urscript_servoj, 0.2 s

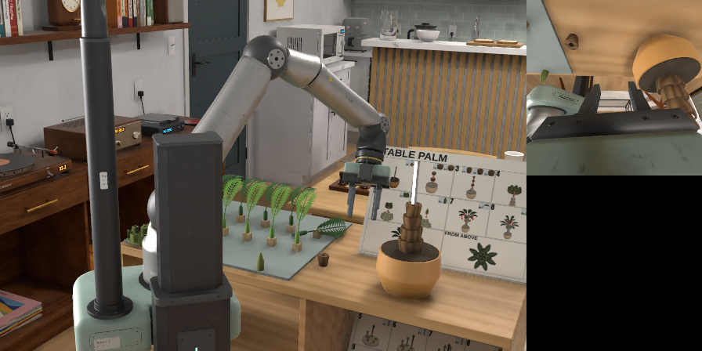R joints 68 32 -8 94 -15 77 -35, 96 -462 154, -41 28 -87, -56 -83 0, 47. Torso joints 516. Base. Camera -1272 202 686, 92 -28 -28, -28 -96 2
servoj([1.1888, 0.5597, -0.1470, 1.6461, -0.2704, 1.3513, -0.6147])
rq_move(145)
set_torso([0.516])
set_base([0.000, 0.000, 0.0000])

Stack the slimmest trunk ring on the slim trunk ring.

servoj([1.1515, 0.5867, -0.1525, 1.7061, -0.1824, 1.3167, -0.4485])
rq_move(151)
